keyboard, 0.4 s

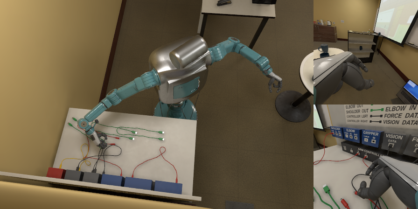R -429 1668 402, 61 79 5, 9 -1 -100, 13, tips 17 27 107, 18 67 107, 7 43 74. L 761 1549 724, -3 64 -76, -100 0 3, 17, tips 15 -25 124, 15 -69 125, 6 -43 74. Base. Camera 1781, -4 92 38, 100 4 0

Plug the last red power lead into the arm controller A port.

R> a9 f41 s4 e1 j2
